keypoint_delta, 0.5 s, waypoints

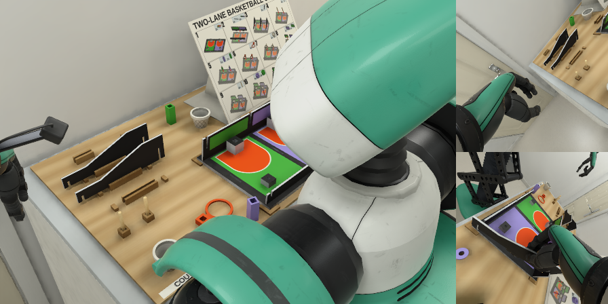R 227 614 998, -9 99 5, -60 -2 -80, 1, tips 13 37 125, 22 52 126, 4 54 126, -10 40 66, -22 39 60. L -321 464 461, 0 100 0, 41 1 -91, 24, tips 15 -27 124, 24 -67 125, 6 -66 125, -10 -40 66, -22 -40 59. Base. Camera 707, 0 62 78, 100 0 0

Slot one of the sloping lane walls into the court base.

R493494505507500488513500495t502508497i498506501m500500500r500500500l500500500 L500500500502500496498500504t500500500i500500500m500500500r500500500l501500500 B500500500
